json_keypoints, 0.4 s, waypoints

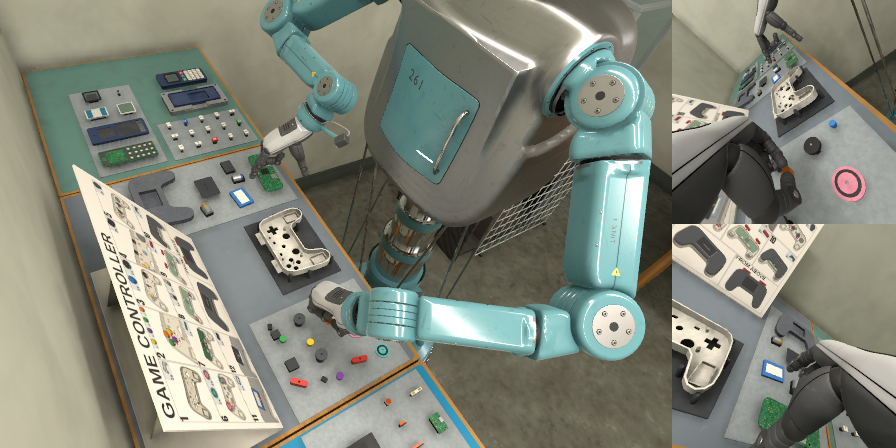R 329 -161 69, 0 1 -100, 95 -31 0, 72, tips 15 -12 123, 15 105 124, 6 44 74. L 407 189 38, 0 0 -100, -24 97 0, 1, tips 18 -34 106, 18 -57 108, 7 -44 71. Base. Camera 687 462 756, -44 -49 -76, -84 52 15
{"right": {"points": [329.2, -162.0, 188.5, 285.8, -146.8, 68.5, 373.1, -175.5, 68.5], "thumb": [15.2, -12.3, 123.0], "index": [15.1, 105.5, 123.7], "middle": [6.1, 43.9, 74.5]}, "left": {"points": [407.7, 189.6, 157.9, 404.9, 199.9, 37.9, 410.0, 179.0, 37.9], "thumb": [17.7, -33.9, 106.3], "index": [18.4, -57.2, 107.7], "middle": [6.5, -43.6, 70.7]}, "base": [0.0, 0.0, 0.000]}

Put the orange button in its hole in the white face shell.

{"right": {"thumb": [15.0, -11.9, 123.1], "index": [15.0, 105.7, 124.2], "middle": [6.1, 43.9, 74.4]}, "left": {"points": [410.1, 89.8, 168.6, 406.5, 99.3, 48.6, 414.1, 80.4, 48.6], "thumb": [17.7, -35.3, 105.6], "index": [18.4, -55.8, 107.1], "middle": [6.4, -43.6, 70.6]}, "base": [-0.2, 0.2, 0.000]}
